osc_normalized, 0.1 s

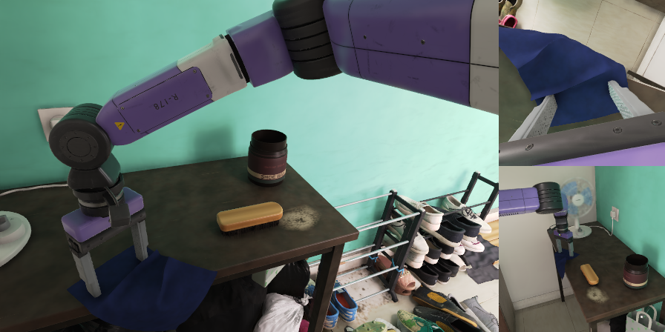R 843 -142 13, 0 0 -100, 21 98 0, 84. Camera 496 119 443, 33 -81 -48, -92 -40 4

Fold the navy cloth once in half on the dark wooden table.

[-0.013, 0.008, 0.000, 0.000, -0.001, -0.112, -0.53]
